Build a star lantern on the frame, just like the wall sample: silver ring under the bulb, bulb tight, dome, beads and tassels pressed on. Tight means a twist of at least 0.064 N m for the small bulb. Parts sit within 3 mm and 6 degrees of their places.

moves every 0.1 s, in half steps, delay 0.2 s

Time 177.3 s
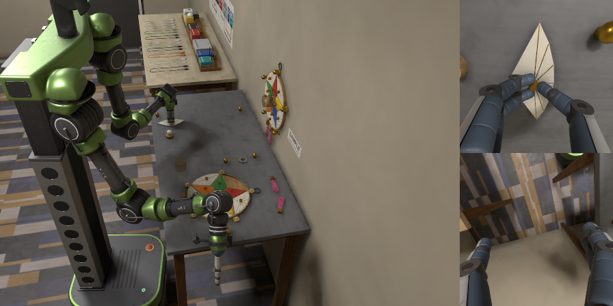C540 R500787439499600500495500600126t500425646i512574647m488574647e423764480 L424823700500600500482500598001t500509645i512490646m488491646e385771607

L498482501
L500462500
L500440500
L504426491
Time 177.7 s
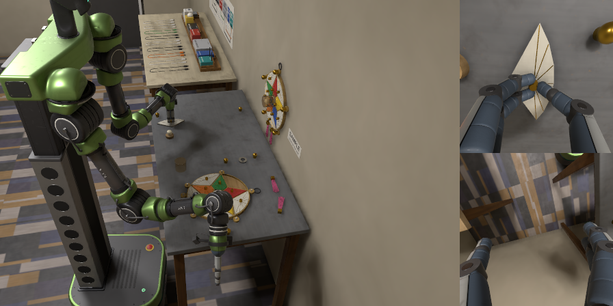C540 R500787439499600500495500600126t500425646i512574647m488574647e423764480 L424821700500600500482500598001t500509645i512490646m488491646e385771608

L519420470500506500500
L538426447500512500500
L557448424500518500500
L566472412498520501500
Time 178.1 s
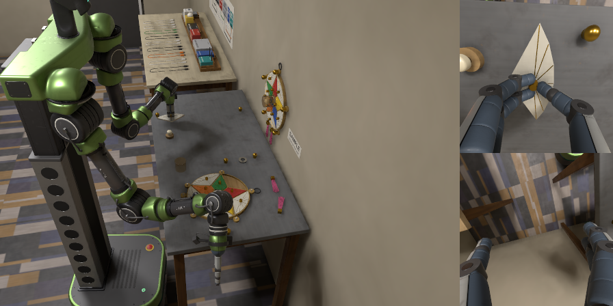C540 R500787440500600500495500600126t500425646i512574647m488574647e423764480 L426809698500600501483499599001t500509645i512490646m488491646e385771607

L568488404497522499500
L570494403497522499500
L570498398499522498500
L571498400499522498500
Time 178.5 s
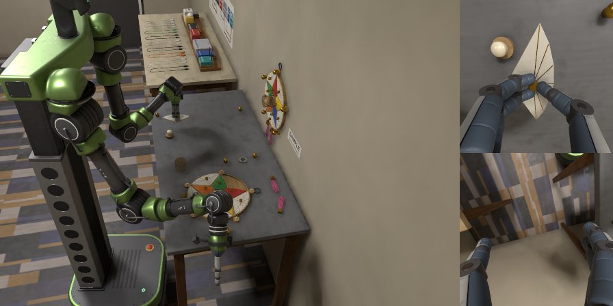C540 R501787439499600500495500600126t500425646i512574647m488574647e423764480 L437804683500600501495499600001t500509645i512490646m488491646e382772602

L570498403499522498500
L574498405499524498500
L577502403497524499500
L581504398497524499500
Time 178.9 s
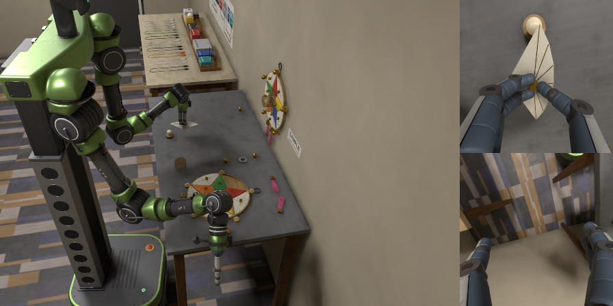C540 R500787439499600500495500600126t500425646i512574647m488574647e423764480 L450804666500600501509499600001t500509645i512490646m488491646e380772600

L582504395497522499500
L579502395499522498500
L578500396499522498500
L576502397499522498500
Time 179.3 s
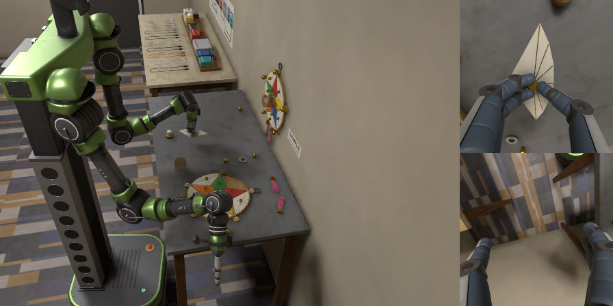C540 R501787439499600500495500600126t500425646i512574647m488574647e423764480 L464804648500600501523499597001t500509645i512490646m488491646e383772601

L575500400497522499500
L575498400497522499500
L576494401497524499500
L575496400500524500500t500487494i500513495
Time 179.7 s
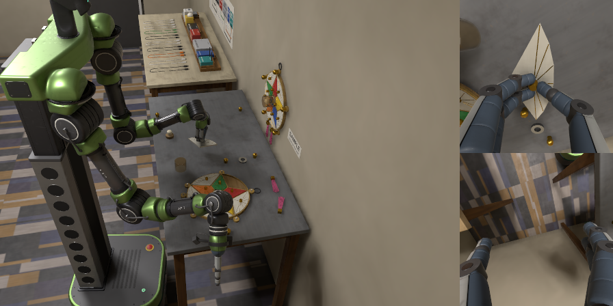C540 R500787439499600500495500600126t500425646i512574647m488574647e423764480 L477805630500600501535499594001t500508645i512490646m488491646e389771602

L574500401500522500500
L572504402499522498500
L572504402497522499500
L574502401497524499500
